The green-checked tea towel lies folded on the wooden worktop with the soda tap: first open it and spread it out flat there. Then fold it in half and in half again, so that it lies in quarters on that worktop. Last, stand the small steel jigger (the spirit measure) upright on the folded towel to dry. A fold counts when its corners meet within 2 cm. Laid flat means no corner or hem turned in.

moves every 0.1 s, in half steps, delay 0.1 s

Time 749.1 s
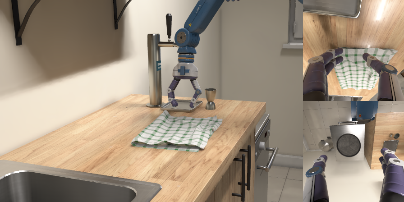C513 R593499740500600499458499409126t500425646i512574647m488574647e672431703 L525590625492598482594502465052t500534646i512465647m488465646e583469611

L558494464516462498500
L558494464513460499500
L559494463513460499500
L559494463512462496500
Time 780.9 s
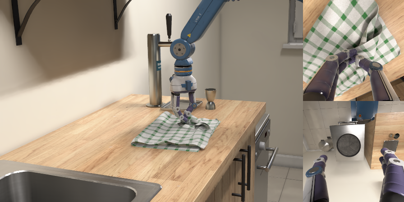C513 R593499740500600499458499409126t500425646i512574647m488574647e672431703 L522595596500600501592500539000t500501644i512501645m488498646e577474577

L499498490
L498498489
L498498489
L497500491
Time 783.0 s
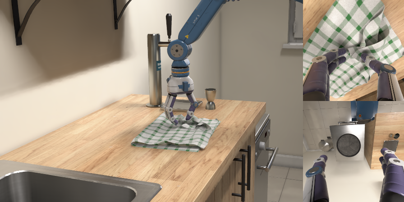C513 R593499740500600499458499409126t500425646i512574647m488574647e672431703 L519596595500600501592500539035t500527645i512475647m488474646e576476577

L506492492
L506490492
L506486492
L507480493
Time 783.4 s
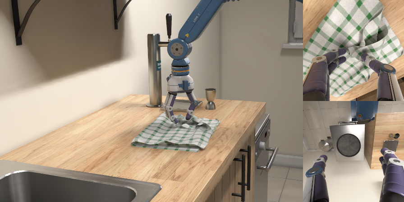C513 R593499740500600499458499409126t500425646i512574647m488574647e672431703 L519595595500600501592500539035t500527645i512475647m488474646e577475577

L507474493
L507468493
L507464493
L504464493
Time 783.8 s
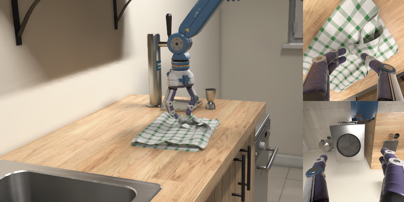C513 R593499740500600499458499409126t500425646i512574647m488574647e672431703 L520590595500600501592500539035t500527645i512475647m488474646e578472575

L506468492
L507480493
L507490493
hold
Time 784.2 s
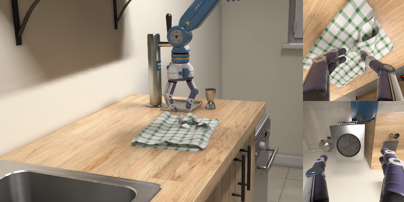C513 R593499740500600499458499409126t500425646i512574647m488574647e672431703 L520585595500600501592500539035t500527645i512475647m488474646e580469574

hold
L520498499t500495500i500504500m500505500
L536498507499500502500t500495499i500504499m500504499
L552498513499502502500t500496500i500504500m500504500
L559500516497504501500t500493498i500506499m500505499
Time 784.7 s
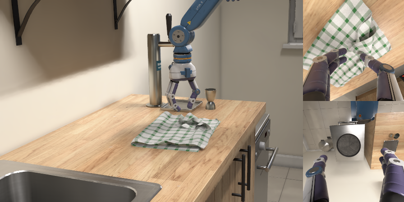C513 R593499740500600499458499409126t500425646i512574647m488574647e672431703 L522585597499600501592500539029t500523645i512477646m488477646e581468574

L563500518497504501500t500500501i500501501m500501501
L563500518499502502500t500495499i500504499m500504499
L563500518499502502500t500503501i500498500m500499500
L564500516499504502500i500499500m500499500
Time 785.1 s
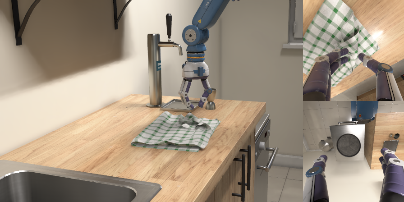C513 R593499740500600499458499409126t500425646i512574647m488574647e672431703 L534585602498600500593502536023t500520645i512480646m488480646e584463575

L564502516m500498501
L560504514497502501500
L553510511497502501500
L542520506500502500500
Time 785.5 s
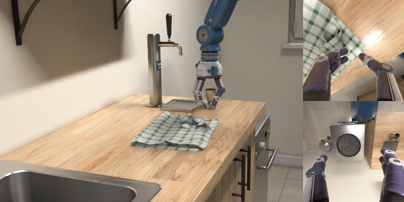C513 R593499740500600499458499409126t500425646i512574647m488574647e672431703 L546586607497600499594503534026t500522645i512480646m488479647e586458579

L529530500
L519536493
L512534489
L511528488
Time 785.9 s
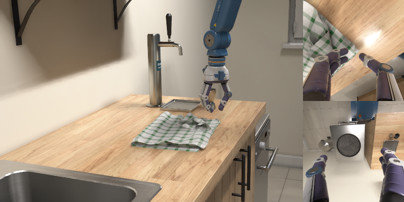C513 R593499740500600499458499409126t500425646i512574647m488574647e672431703 L551592610497600499594503533026t500522645i512480646m488479647e584460584

L509524490
L509520490
L509516490
L509512490
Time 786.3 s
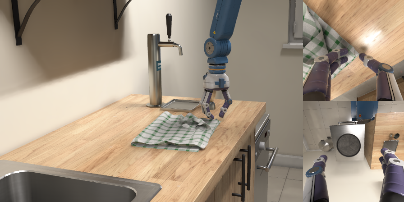C513 R593499740500600499458499409126t500425646i512574647m488574647e672431703 L551598610497600499594503533026t500522645i512480646m488479647e582464587

L509508490
hold
hold
hold
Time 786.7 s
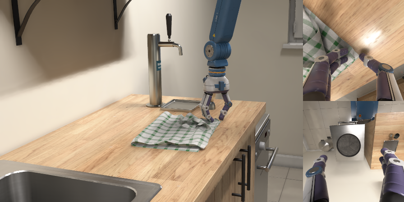C513 R593499740500600499458499409126t500425646i512574647m488574647e672431703 L551600610497600499594503533026t500522645i512480646m488479647e581466588

L514498486
L519498486
L521498487
L517498490
hold
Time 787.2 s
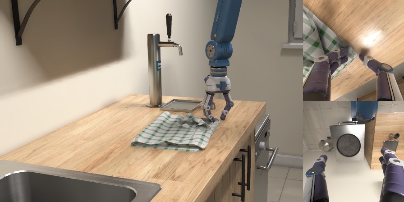C513 R593499740500600499458499409126t500425646i512574647m488574647e672431703 L553600610497600499594503533026t500522645i512480646m488479647e581465587

hold
hold
hold
Lt500495500i500504500m500505500
L509498487
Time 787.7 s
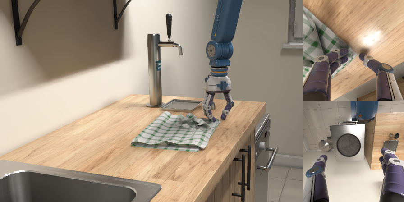C513 R593499740500600499458499409126t500425646i512574647m488574647e672431703 L553600610497600499594503533026t500522645i512480646m488479647e581465587

L506498487i500504500m500505500
L505498486t500495500i500504500m500505500
L503498485t500496500i500504500m500505500
L503498485t500496500i500504500m500505500
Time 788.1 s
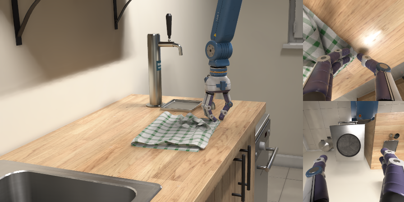C513 R593499740500600499458499409126t500425646i512574647m488574647e672431703 L552600609497600499594503533014t500516645i512484646m488485647e581465587

L503498488t500495500i500504500m500506500
L503498488i500504500m500506500
L503498488t500495500i500505500m500506500
L505498486t500495500i500505500m500506500
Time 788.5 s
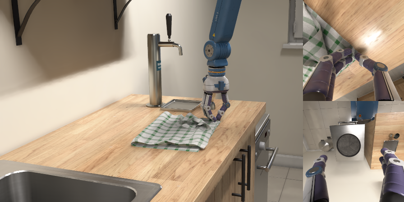C513 R593499740500600499458499409126t500425646i512574647m488574647e672431703 L551599609497600499594503533004t500511645i512489646m488491647e581465586

L506498487i500505500m500506500
Lt500495500i500505500m500506500
Lt500495500i500505500
Lt500495500i500506500
Lt500495499i500507499
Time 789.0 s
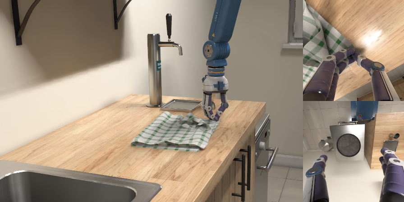C513 R593499740500600499458499409126t500425646i512574647m488574647e672431703 L550599609497600499594503533000t500506646i512493647m488498648e581466586

Lt500490495i500509496m500509496
Lt500481489i500515492m500515492
Lt500475484i500520488m500520488
Lt500477486i500518490m500519489
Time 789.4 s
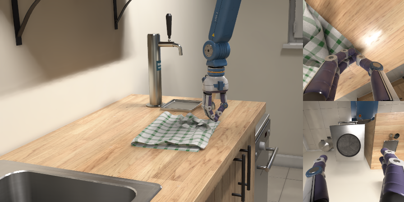C513 R593499740500600499458499409126t500425646i512574647m488574647e672431703 L550599609497600499594503533000t500504646i512497647m488499647e581466586

hold
Li500513493
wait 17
L508494488
L505490489
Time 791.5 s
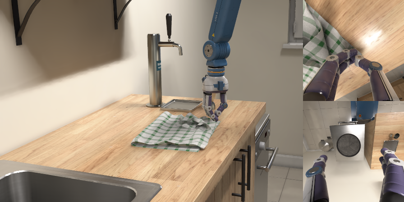C513 R593499740500600499458499409126t500425646i512574647m488574647e672431703 L550599609497600499594503533000t500500644i512502644m488500646e581466586

L502484487
L500482486
L497482483
L491480484
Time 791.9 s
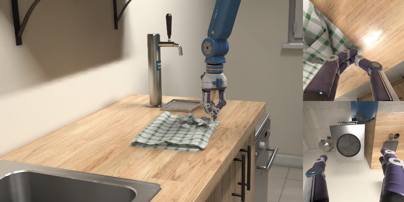C513 R593499740500600499458499409126t500425646i512574647m488574647e672431703 L548596608497600499594503533000t500500644i512502644m488500646e582464584

L490482483
L488484482t500505502i500494502m500498500
L487488484m500496500
L487492484t500505501m500496500
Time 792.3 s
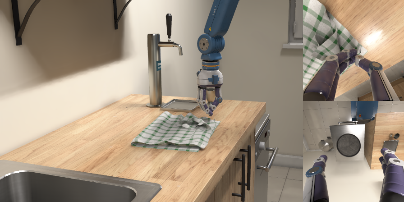C513 R593499740500600499458499409126t500425646i512574647m488574647e672431703 L544593607497600500594503533000t500502645i512500645m488498647e583463581

L488494485
L493496486m500499500
Lt500502500m500500499
L504498491
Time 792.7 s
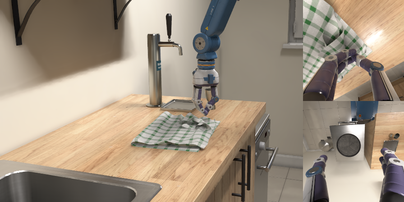C513 R593499740500600499458499409126t500425646i512574647m488574647e672431703 L541593606497600499594503533000t500503644i512499645m488496646e582464579

hold
Lt500502500i500497501
Li500496501
L512496493t500509501i500490502m500494501
L516494494t500520502i500482503m500483502
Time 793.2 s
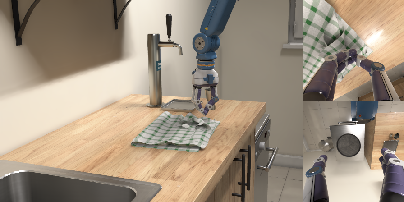C513 R593499740500600499458499409126t500425646i512574647m488574647e672431703 L541593606497600499594503533000t500503643i512499645m488497645e582464580

L519494496t500522502i500477503m500477502
L521494497t500520501i500479501m500481501
L523494498t500511500m500489500
L523494498i500493499
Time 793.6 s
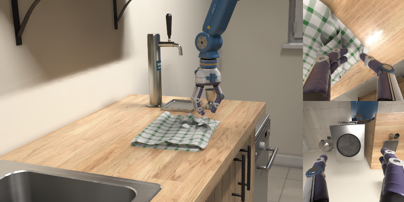C513 R593499740500600499458499409126t500425646i512574647m488574647e672431703 L543592607497600499594503533033t500526645i512476647m488476647e583463580

L524494497t500501500
L524494497i500500499
L521494495t500499500i500501500m500500499
L518496495
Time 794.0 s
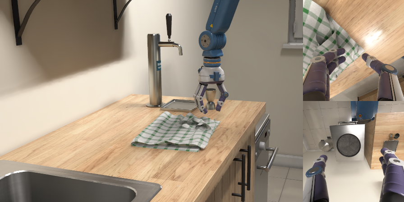C513 R593499740500600499458499409126t500425646i512574647m488574647e672431703 L547591608497600499594503533039t500529645i512472646m488473647e584461582

hold
Lt500499500
Li500501500m500501500
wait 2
L508504484
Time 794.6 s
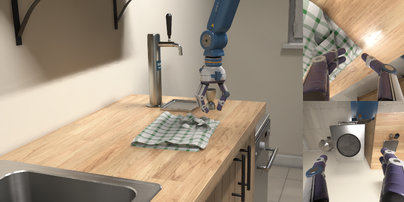C513 R593499740500600499458499409126t500425646i512574647m488574647e672431703 L548591609497600499594503533037t500528645i512474647m488474646e584460582

L507512478
L505516475498500499500
L505518475499500497500
L507520478
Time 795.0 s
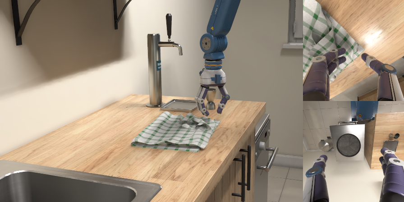C513 R593499740500600499458499409126t500425646i512574647m488574647e672431703 L547594606498600499595502532037t500528645i512474647m488474646e583462580

L508518481
L510516485
L511516491
L513512492
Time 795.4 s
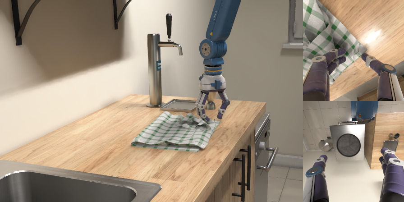C513 R593499740500600499458499409126t500425646i512574647m488574647e672431703 L548598605499600500595501533037t500528645i512474647m488474646e581466579

L514508493
L521502495
L525498495
L528498495
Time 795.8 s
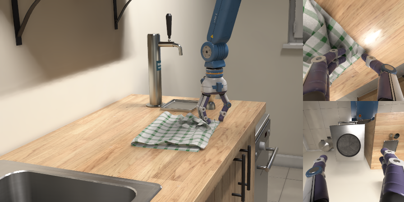C513 R593499740500600499458499409126t500425646i512574647m488574647e672431703 L549600606499600500595501533037t500528645i512474647m488474646e580467581

L528498495
L528498495
L528498495
L529500493
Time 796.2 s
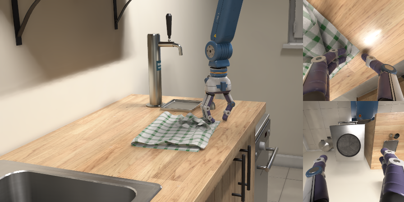C513 R593499740500600499458499409126t500425646i512574647m488574647e672431703 L553600607499600500594501533037t500528645i512474647m488474646e581466582

L529500493
L526500493
L523500491
L521500490
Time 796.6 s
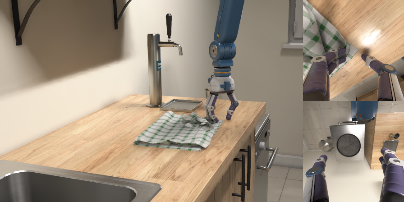C513 R593499740500600499458499409126t500425646i512574647m488574647e672431703 L556600608499600500594501533037t500528645i512474647m488474646e581465584

L518500491i500501500
L517500490500502500500
L517500490
L518500491m500500501
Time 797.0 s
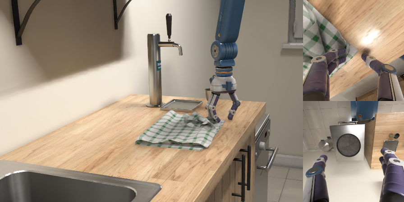C513 R593499740500600499458499409126t500425646i512574647m488574647e672431703 L558600609499600500594501533037t500528645i512474647m488474646e581465585

L518500491
L519502489
L518502488m500501500
L518502488
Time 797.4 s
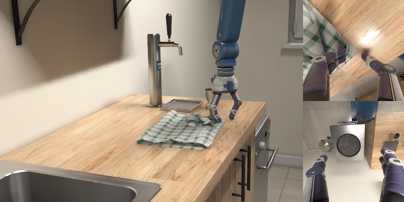C513 R593499740500600499458499409126t500425646i512574647m488574647e672431703 L559600609499600500594501533037t500528645i512474647m488473647e582464586

L518502488
hold
hold
hold
L515502488m500502499
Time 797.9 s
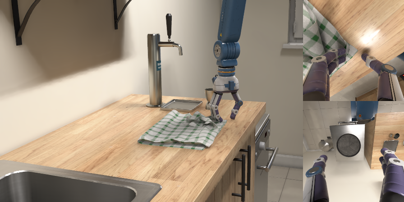C513 R593499740500600499458499409126t500425646i512574647m488574647e672431703 L560600610499600500594501533037t500528645i512474647m488473647e582464587

L518502488
L519502489
L519500489
L519496489
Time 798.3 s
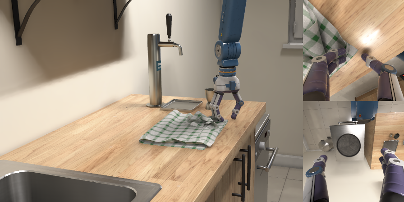C513 R593499740500600499458499409126t500425646i512574647m488574647e672431703 L561600610499600500594501533037t500528645i512474647m488474646e582464587

L518490488
L512482486m500500501
L504476483
L487472479m500499500
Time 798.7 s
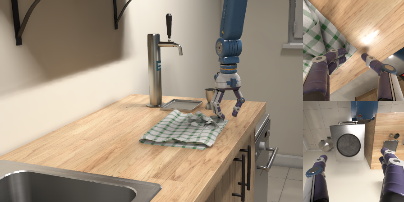C513 R593499740500600499458499409126t500425646i512574647m488574647e672431703 L562597610499600500594501533036t500528645i512474647m488475647e583462587

L475470476
L471470475
L476476479
L487486484
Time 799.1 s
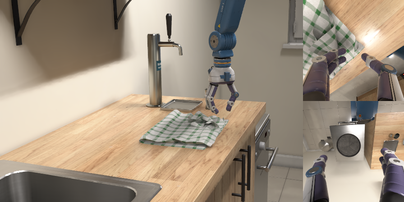C513 R593499740500600499458499409126t500425646i512574647m488574647e672431703 L555591608499600500595501532037t500528645i512474647m488474646e585459580

L499494487
L508498488
hold
hold
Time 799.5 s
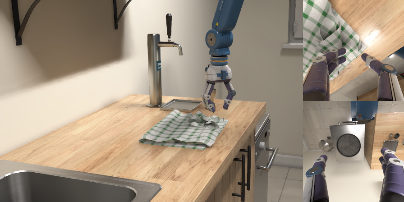C513 R593499740500600499458499409126t500425646i512574647m488574647e672431703 L553590608499600500595501532037t500528645i512474647m488474646e586459578

L509500490496508502500
L511500491493518503500
L513502492492528504500
L513502495491534506500
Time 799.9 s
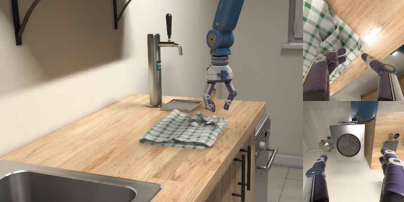C513 R593499740500600499458499409126t500425646i512574647m488574647e672431703 L553590608498600498597503524037t500528645i512474647m488474646e586459580

L514502493489534505500
L514502493491534503500
L514502493492536504500
L514504493491536506500
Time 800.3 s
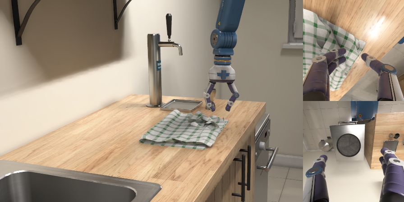C513 R593499740500600499458499409126t500425646i512574647m488574647e672431703 L555591608493599492600507498037t500528645i512474647m488474646e586457587

L516504491491536506500
L517504492489536505500
L516504494489536505500
L516506494491536506500
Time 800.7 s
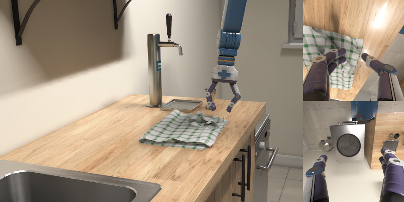C513 R593499740500600499458499409126t500425646i512574647m488574647e672431703 L556591609487598488595509471037t500528645i512474647m488474646e587456593

L516506494492536504500
L519506493492536504500
L518506495491534506500
L518508495491536506500
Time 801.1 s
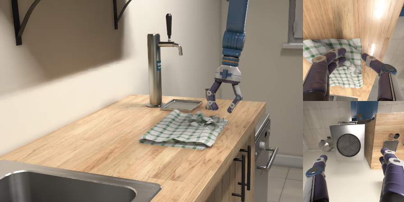C513 R593499740500600499458499409126t500425646i512574647m488574647e672431703 L557591609480597487584510447037t500528645i512474647m488474646e589456598

L517508497489536505500
L517506497489536505500
L516506498491536506500
L514506497492534504500
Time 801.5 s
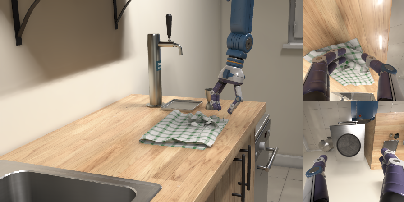C513 R593499740500600499458499409126t500425646i512574647m488574647e672431703 L558592610473595486566508426037t500528645i512474647m488474646e590456604

L515504496492530504500
L512502496495522504500
L511504498496514502500
hold
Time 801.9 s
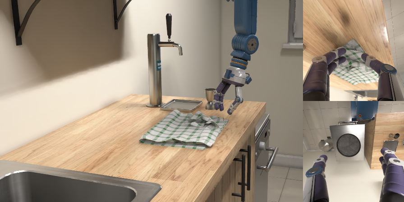C513 R593499740500600499458499409126t500425646i512574647m488574647e672431703 L559592610468594488550506414037t500528645i512474647m488474646e590456605

hold
hold
hold
L505502496503490499500t500495500i500505500m500504500
L504502498505480496500t500490500
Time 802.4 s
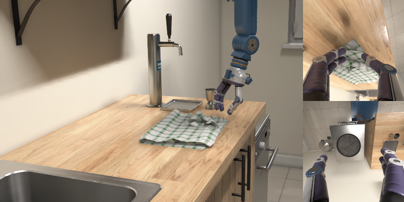C513 R593499740500600499458499409126t500425646i512574647m488574647e672431703 L559592610468594488549506413037t500528645i512474647m488474646e590457606

L502502497506472494500t500494500i500505500m500504500
L502502497507468493500t500496500i500505500m500504500
L502504497509464494500t500498500i500504500m500504500
L502504497509464494500m500504500
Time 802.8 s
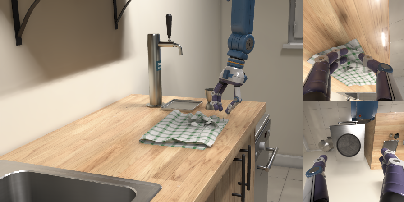C513 R593499740500600499458499409126t500425646i512574647m488574647e672431703 L558592610474596487564507424024t500520645i512480647m488478646e589456604

L503504495509464494500m500501500
L501504496511464495500t500494498i500505498m500504499
L502504494509464494500t500499500i500502500m500501500
L501502491509466494500t500495499i500505499m500504499
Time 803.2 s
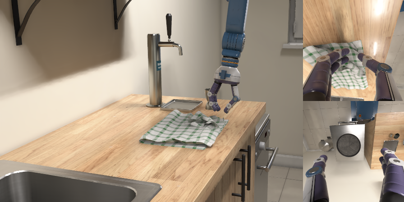C513 R593499740500600499458499409126t500425646i512574647m488574647e672431703 L556592611481598488582509444018t500518645i512483646m488481646e588457601

L501502491509466494500t500501500i500500501m500500501
L501502491508464496500t500502501i500498501
L501502491508464496500
L499500490509464494500
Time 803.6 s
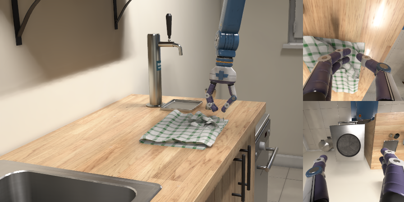C513 R593499740500600499458499409126t500425646i512574647m488574647e672431703 L555592612489599491594508467015t500516644i512485646m488483647e587457596

L498500492511464495500i500499500
L498500492511464495500
L498500492508466496500
L499502490506470494500
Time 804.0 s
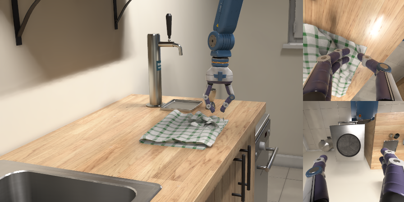C513 R593499740500600499458499409126t500425646i512574647m488574647e672431703 L553592612495600496600505493018t500518645i512483647m488483647e585459591

L502506489504478498500
L504512491503486499500
L507514490
L507512490
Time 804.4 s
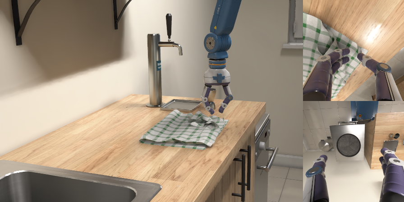C513 R593499740500600499458499409126t500425646i512574647m488574647e672431703 L552594612498600500599502510018t500518645i512483647m488483647e584461588

hold
hold
L508498488
hold
L508500488
